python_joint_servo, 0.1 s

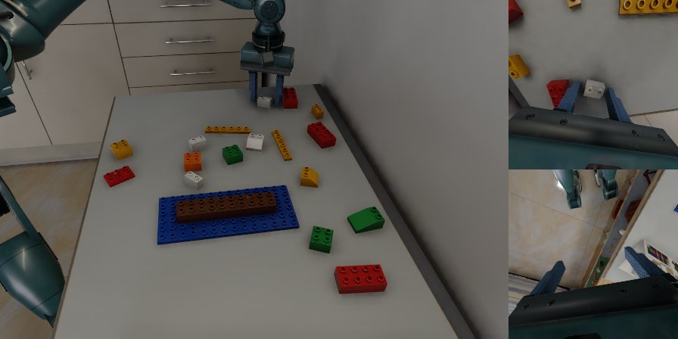R joints 114 17 -68 94 -63 115 -92, 351 -34 285, 0 0 -100, 0 100 0, 110. L joints 42 118 -73 76 118 -70 79, 162 721 28, 0 0 -100, -85 -53 0, 47. Torso joints 255. Base. Camera 691 183 463, -54 52 -66, 68 73 2
right.servo_j([1.988, 0.293, -1.185, 1.638, -1.092, 2.009, -1.607])
right.gripper.move(0.110)
left.servo_j([0.730, 2.064, -1.276, 1.331, 2.062, -1.225, 1.371])
left.gripper.move(0.047)
torso.move(0.255)
base.move(0.000, 0.000, 0.000)

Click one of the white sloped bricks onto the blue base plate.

left.servo_j([0.730, 2.065, -1.275, 1.333, 2.062, -1.226, 1.371])
left.gripper.move(0.021)
